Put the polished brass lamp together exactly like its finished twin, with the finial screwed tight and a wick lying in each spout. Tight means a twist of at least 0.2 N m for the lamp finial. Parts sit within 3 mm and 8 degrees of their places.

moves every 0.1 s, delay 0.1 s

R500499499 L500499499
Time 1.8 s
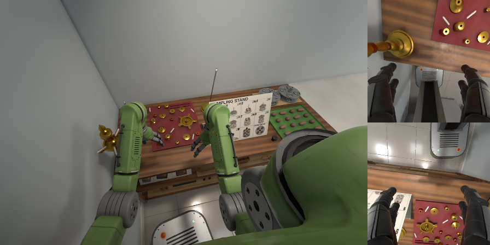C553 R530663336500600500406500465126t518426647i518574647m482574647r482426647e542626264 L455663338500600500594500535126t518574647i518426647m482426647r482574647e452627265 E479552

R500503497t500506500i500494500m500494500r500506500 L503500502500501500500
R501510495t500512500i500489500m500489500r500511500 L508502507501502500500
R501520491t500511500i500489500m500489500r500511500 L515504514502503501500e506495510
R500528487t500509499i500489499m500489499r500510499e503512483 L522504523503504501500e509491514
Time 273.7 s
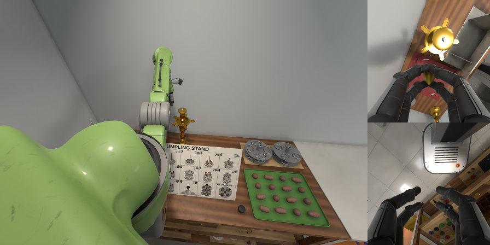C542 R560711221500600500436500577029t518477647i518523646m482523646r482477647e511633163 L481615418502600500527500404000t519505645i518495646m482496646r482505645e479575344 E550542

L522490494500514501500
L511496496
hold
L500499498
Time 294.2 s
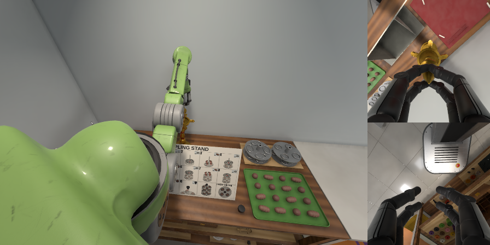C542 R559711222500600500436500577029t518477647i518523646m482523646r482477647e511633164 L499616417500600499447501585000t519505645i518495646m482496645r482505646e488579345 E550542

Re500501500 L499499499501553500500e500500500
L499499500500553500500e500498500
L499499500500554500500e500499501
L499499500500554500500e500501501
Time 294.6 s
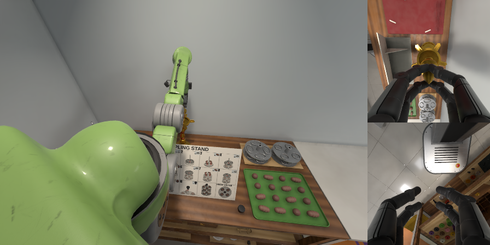C542 R559711222500600500436500577029t518477647i518523646m482523646r482477647e511633164 L499616417500600500521500598000t519505645i518495646m482496645r482505646e488579345 E550542

L499499499501550500500
L500499499501532500500
L500499500
L500499500500502500500
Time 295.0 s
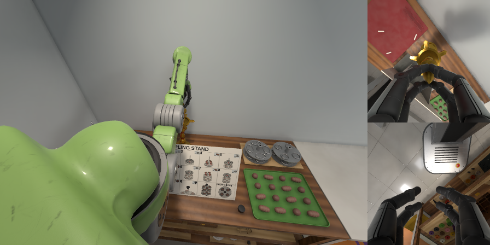C542 R559711222500600500436500577029t518477647i518523646m482523646r482477647e511633164 L499616417500600500577500564000t519505645i518496646m482496645r482505646e488580345 E550542

hold
Lt499473482i500540469
Lt499482489i500529480m500526482r500471481
Lt500500497i500505494m500504496r500494495
Lt500514501i500487500m500486501r500512500
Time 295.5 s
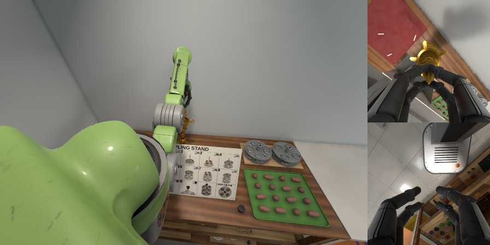C542 R560711222500600500436500577029t518477647i518523646m482523646r482477647e511633164 L499616417500600500578500563000t518505645i518495646m482496645r482506646e489580346 E550542

Lt500514502i500485501m500485502r500514501
Li500486502m500486502r500513502
L499499498m500491502
Lm500497501
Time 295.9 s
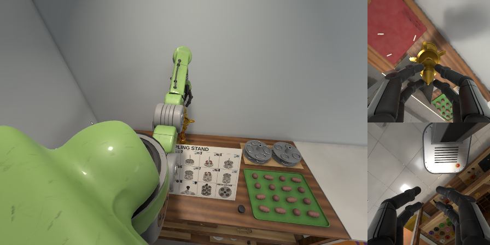C542 R560711221500600500436500577029t518477647i518523646m482523646r482477647e511633163 L499616417500600500578500563021t519519647i518482646m482482646r482518646e489580345 E550542

L500498497500496500500t500501500m500499500
L501499498500478500500
L501499499500459500500
L500499499500449500500
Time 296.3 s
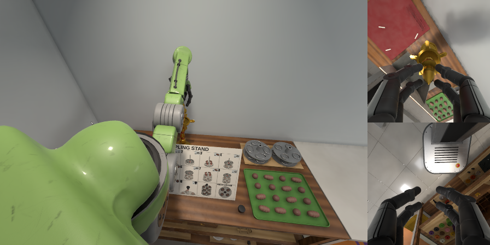C542 R560711221500600500436500577029t518477647i518523646m482523646r482477647e511633163 L499616417500600500563500578024t519520647i518480646m482480646r482520647e489579345 E550542

L499498498501447500500
L499498498501447500500e499496497
L500498498500447500500e500501500
Re501498500 L500499498500447500500e500503502
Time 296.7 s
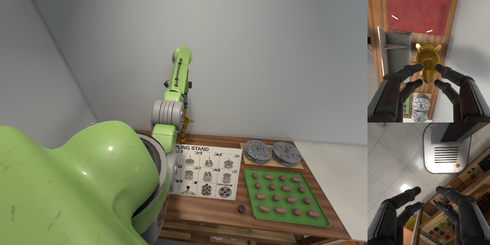C542 R560711221500600500436500577029t518477647i518523646m482523646r482477647e511633163 L499616417500600500491500600024t519520647i518480646m482480646r482520647e488575343 E550542

L500499498500447500500e500501502
L500499498500447500500e500501501
L500499498500447500500
L500498498500447499500e500498499
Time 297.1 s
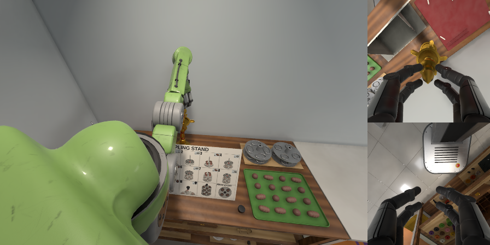C542 R560711221500600500436500577029t518477647i518523646m482523646r482477647e512633163 L499616417500600500424500565024t519520647i518480646m482480646r482520647e488577344 E550542

L500498498500447499500e500501500
L499499498500447500500e500502500
L500498499500447500500e501500500
L500499498500447500500e500500500
